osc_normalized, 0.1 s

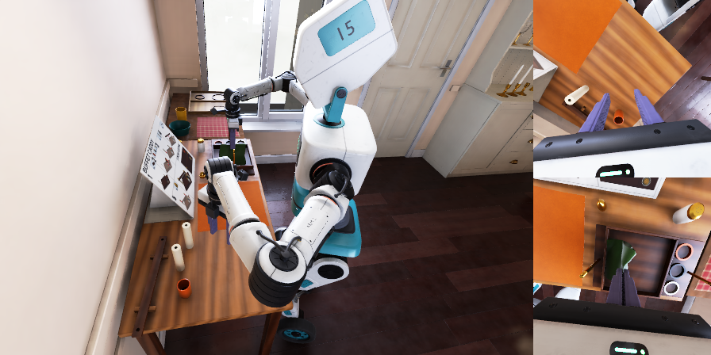R 457 -295 125, 0 0 -100, 34 -94 0, 3. L 340 280 179, 0 0 -100, -92 40 0, 55. Base. Camera 183 759 837, 6 -77 -64, -98 -15 9

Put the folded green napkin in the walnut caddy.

[0.021, -0.057, -0.071, 0.000, 0.000, 0.000, 0.94, 0.000, 0.000, 0.000, 0.000, 0.000, 0.000, 0.14, 0.000, 0.000, 0.000]
